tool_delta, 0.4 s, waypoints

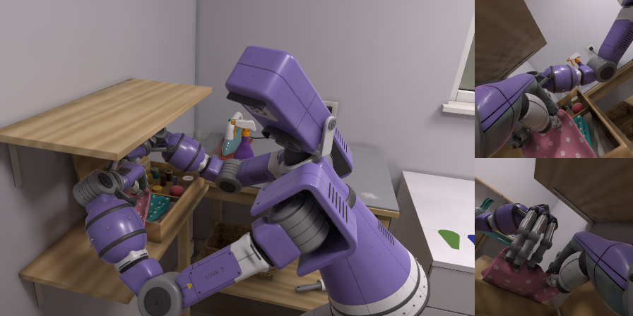R -309 529 990, -22 78 -59, -33 -63 -71, 0, tips 14 40 123, 22 50 126, 5 50 125, -13 47 121. L -238 530 968, 11 82 57, -23 58 -79, 0, tips 14 -39 125, 21 -53 126, 6 -52 127, -13 -48 122. Base. Camera 676, 2 40 92, 100 -6 0

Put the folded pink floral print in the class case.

R494464497499503498500t506533482i497478489m500491495r500500500 L501486532487500502500t506462480i499521490m499516492r500501499 B499500500
